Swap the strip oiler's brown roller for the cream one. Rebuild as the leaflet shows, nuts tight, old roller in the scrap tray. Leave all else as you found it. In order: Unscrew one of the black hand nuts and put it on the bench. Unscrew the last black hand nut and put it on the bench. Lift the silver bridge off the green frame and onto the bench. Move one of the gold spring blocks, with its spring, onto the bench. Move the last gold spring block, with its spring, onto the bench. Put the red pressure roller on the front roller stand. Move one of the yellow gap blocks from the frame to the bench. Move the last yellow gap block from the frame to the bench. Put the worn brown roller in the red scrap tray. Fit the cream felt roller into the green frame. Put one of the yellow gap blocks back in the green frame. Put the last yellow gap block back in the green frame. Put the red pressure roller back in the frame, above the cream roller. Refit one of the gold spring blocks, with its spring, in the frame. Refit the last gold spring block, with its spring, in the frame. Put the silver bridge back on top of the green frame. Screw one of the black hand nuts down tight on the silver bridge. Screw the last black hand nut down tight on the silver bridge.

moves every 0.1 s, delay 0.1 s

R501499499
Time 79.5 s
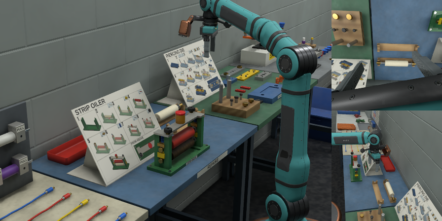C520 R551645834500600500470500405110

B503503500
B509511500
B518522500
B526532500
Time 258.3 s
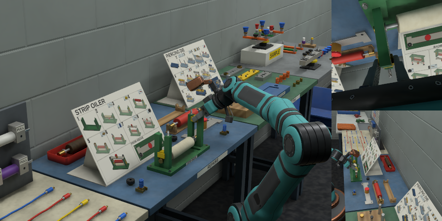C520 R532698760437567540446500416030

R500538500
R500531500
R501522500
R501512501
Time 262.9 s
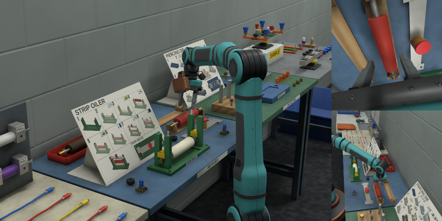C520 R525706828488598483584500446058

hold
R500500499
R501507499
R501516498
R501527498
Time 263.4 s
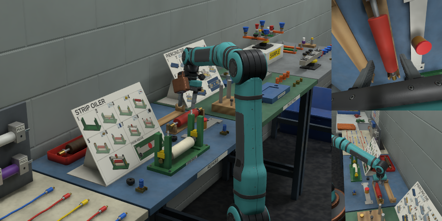C520 R525708828488598482584500446058

R500532498
R500531499
R501525499
R501515499
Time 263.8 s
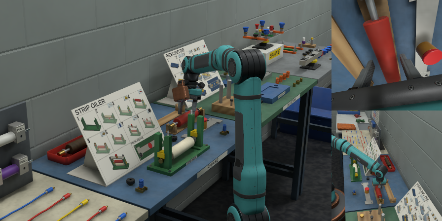C520 R525720827489598482584500446058

hold
hold
hold
R501498499500500500460
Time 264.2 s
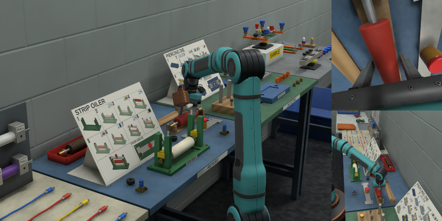C520 R525722827488598482584500446058

R501498499500500500460
R500499499500500500460
R500499499500500500490
R500499499500500500490
R500499499500500500490
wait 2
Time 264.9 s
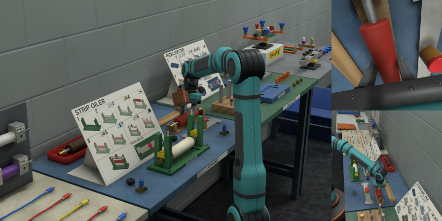C520 R525722827489598482584500446043

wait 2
R500491499
R500481498
R500466492
R500457483
R498455467
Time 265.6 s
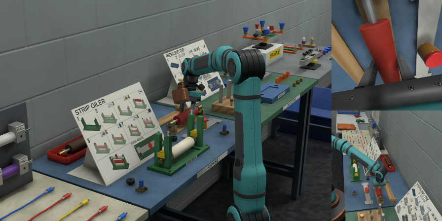C520 R525716826489598482584500446043

R496460453
R494465443
R494467441
R494468441
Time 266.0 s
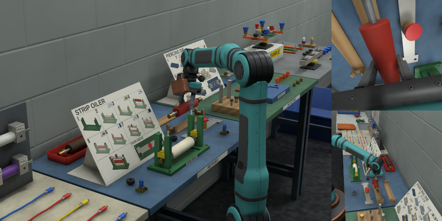C520 R523702809489598483584500446043

R494468441
R494468441
R494468440
R494467441
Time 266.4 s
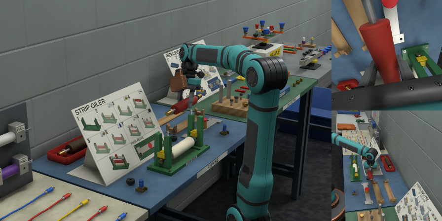C520 R521692788489598483584500446043

R494468440
R494471439
R494476438
R494483436
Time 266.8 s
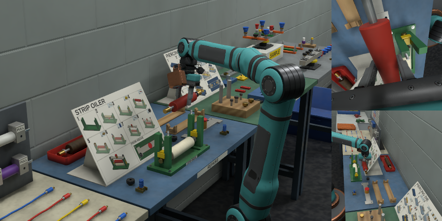C520 R519682767489598483584500446043

R493491436
R493500436
R494506440
R496508452
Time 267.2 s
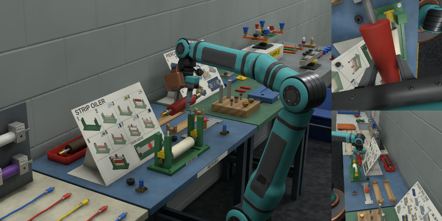C520 R516680744489598483584500446043

R497507467
R498503483
hold
hold
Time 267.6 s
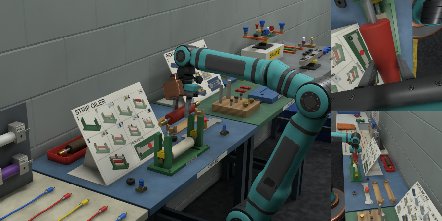C520 R515683732489598483584500446043

hold
R501498500
hold
R501498499
R501497498
hold
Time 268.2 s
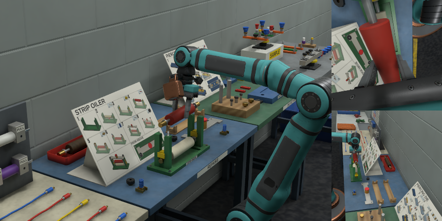C520 R515683732489598482584500446043

hold
hold
R501504501
R501511501
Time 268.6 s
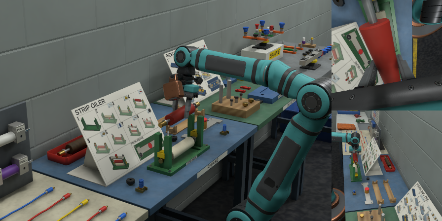C520 R515683732489598482584500446043

R501517502
R501519502
R502519501
R501518500
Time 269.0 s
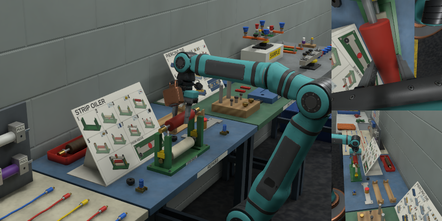C520 R515691733489598482584500446043

R501521500500500501500
R501524500
R501528500
R501529500
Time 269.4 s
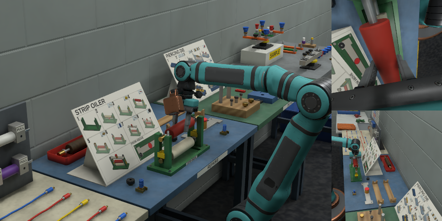C520 R515700733488598482584500446043

R501524500
R501517500
R501507500
hold
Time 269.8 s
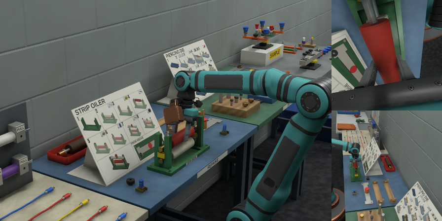C520 R515708733488598482584500446043

hold
R501498500
hold
R501500499499500500515
hold
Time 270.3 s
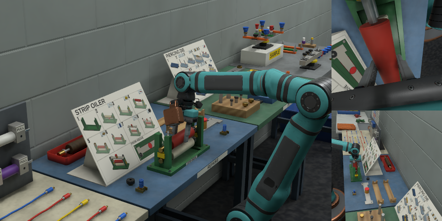C520 R515708733488598482584500446051

hold
R501499500500500500500
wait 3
R500492500
R500482500
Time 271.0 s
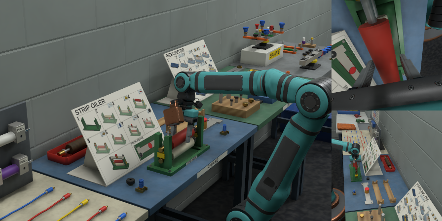C520 R516708733488598482584500446058

R500468498
R500460494500502500485
R498461481501509499500
R496467467502517499500
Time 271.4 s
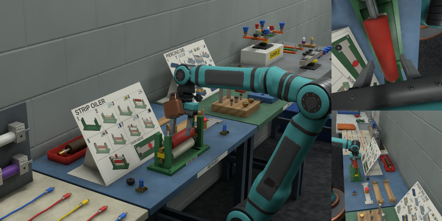C520 R515697731488598482583500445043

R495475457502522498500
R495479454502523498500
R494483455502523498500
R494484456501522499500
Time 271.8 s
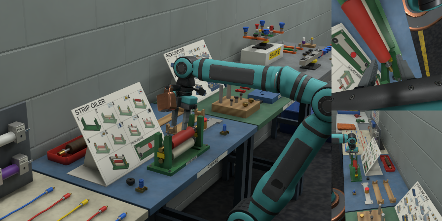C520 R513688716487599489566500425043

R494486457501521499500
R492489458500522498500
R489494459500523498500
R486499460500523497500
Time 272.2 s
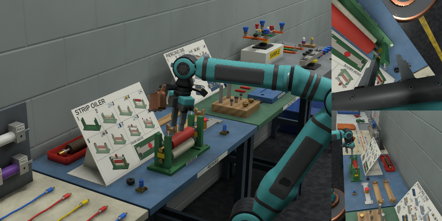C520 R511683701488599495542501409043

R481508458500526497500
R474517457500530496500
R467527458500531496500
R464534462500531496500
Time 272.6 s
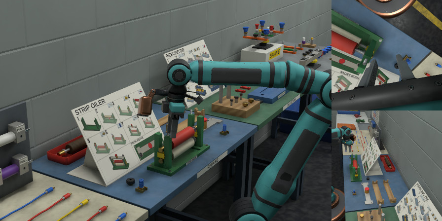C520 R503687686491600500509501400043

R463539465499530496500
R463540467498529497500
R464540467498528497500
R466538468498527497500
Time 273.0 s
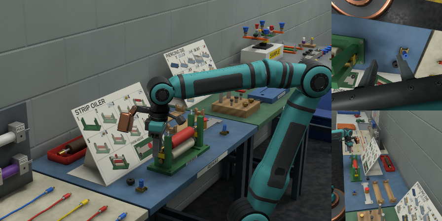C520 R490700674496600501472500404043

R472531474499523497500
R480522482499516498500
R490511490499509500500
hold
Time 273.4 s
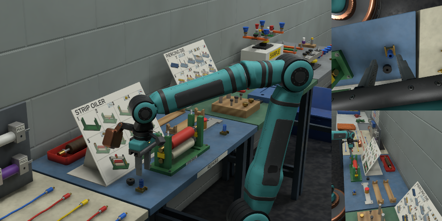C520 R480711665500600501448501415043

hold
hold
R500499500
hold
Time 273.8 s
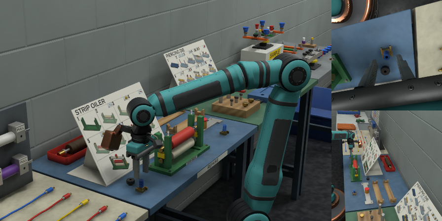C520 R480712664500600500446500416043

hold
R500498500
hold
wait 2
R501508500
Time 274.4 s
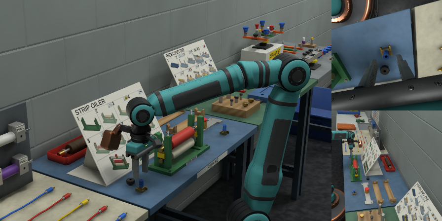C520 R479712664500600500446500416043

R502517501
R502527501
R502532501
R501531500
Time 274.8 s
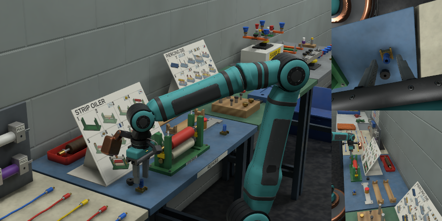C520 R480720664500600500446500416043

R501526500
R501515500
hold
hold
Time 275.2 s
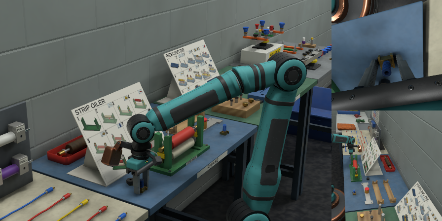C520 R480727664500600500446500416043

hold
R500499500500500500460
R500499500500500500460
R501499500500500500469
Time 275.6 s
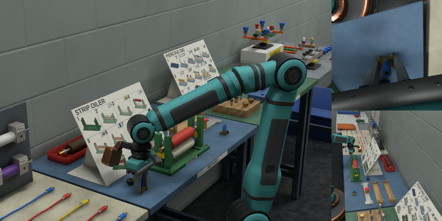C520 R480727664500600500446500416030

hold
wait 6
R502490500
R502480501
R504463506
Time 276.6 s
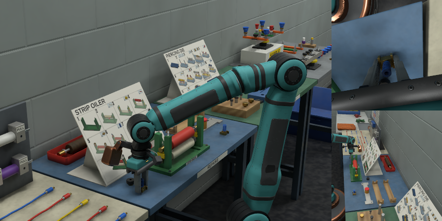C520 R480724664500600500446500416030

R507450512
R509440518
R511437522
R512438524
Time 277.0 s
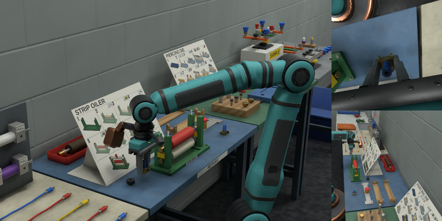C520 R482705670499600500446500416030

R513438525
R514441529
R517446535
R521458544
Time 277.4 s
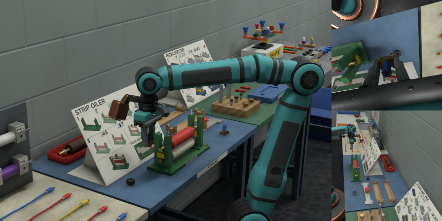C520 R487684680500600500446499416030

R525471551
R527487556
R526501555
R520518543
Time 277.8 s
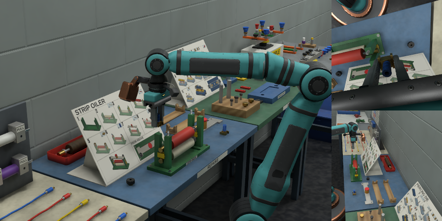C520 R496677700499600499446499416030

R513529527
R506532512
R503527504
R501516501
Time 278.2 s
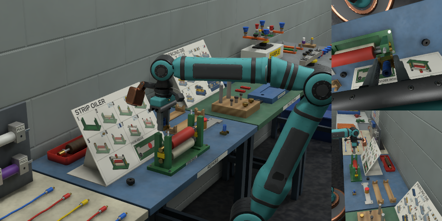C520 R499688706500600500446500416030

hold
hold
hold
R500501499
R500503499
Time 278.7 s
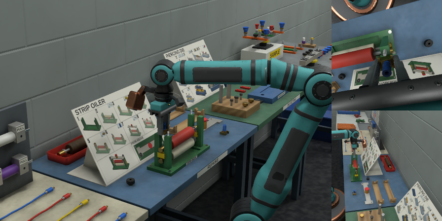C520 R499690707500600500446500416030

R500505500
R500506500
hold
hold
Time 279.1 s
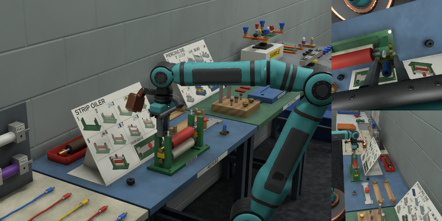C520 R499692707500600500446500416030

hold
R501499500
hold
R501500500
R501504499
R501510499
R501517500
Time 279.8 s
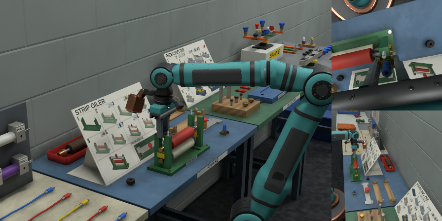C520 R499693707500600500446500416030

R501522500
R501521500
R501515499
R501508499
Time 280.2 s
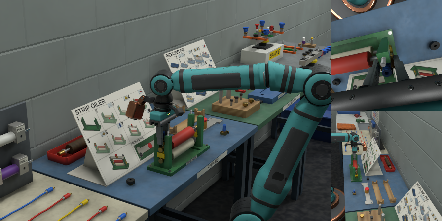C520 R499701707500600500446500416030

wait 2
R501499500
hold
R501499500500500500513
hold
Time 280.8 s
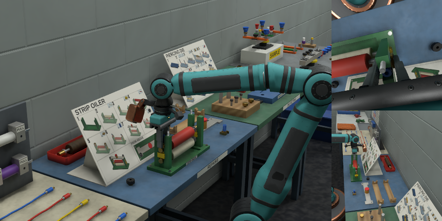C520 R499702706500600500446500416030

hold
hold
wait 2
R501492500
R501482500
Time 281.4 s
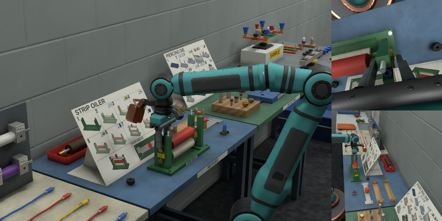C520 R499702707500600500446500416043

R501467500
R501457500
R503454503
R507459508
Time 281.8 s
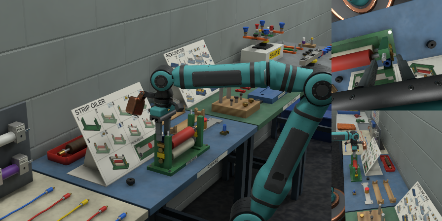C520 R499690707500600500446500416043

R517474520
R527489533
R534499543
R537503547
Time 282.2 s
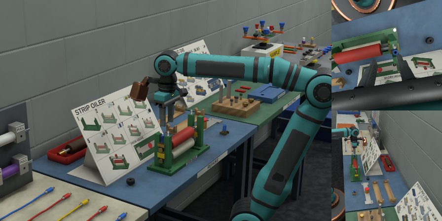C520 R505682715500600500446499416043

R538504547
R538505547
R537505547
R537505547
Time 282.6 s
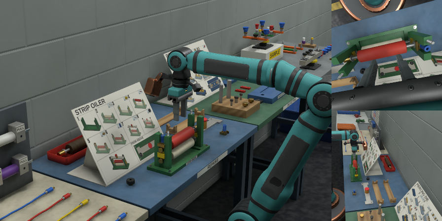C520 R518683732499600499446499416043

R537505547
R538505548
R538506550
R539506551
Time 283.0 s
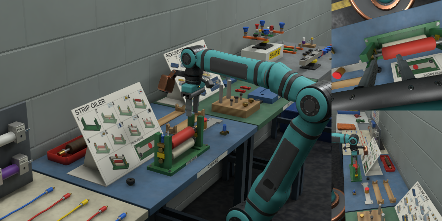C520 R531685749499600499446499416043

R540508551
R540511551
R540515550
R539521549
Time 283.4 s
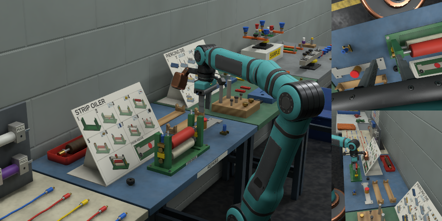C520 R545688767499600499446499416043

R537527547
R535534544
R533537542
R532539539
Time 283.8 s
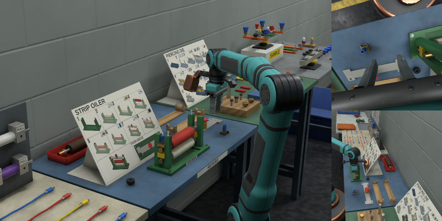C520 R557699784499600499446499416043

R528535534
R522527526
R514517516
R507508508
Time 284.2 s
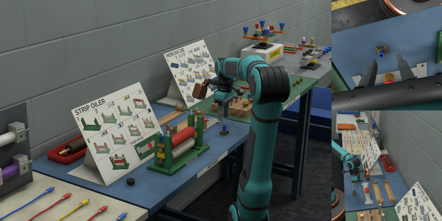C520 R566710796499600500446499416043

R503503502
hold
hold
R500499499
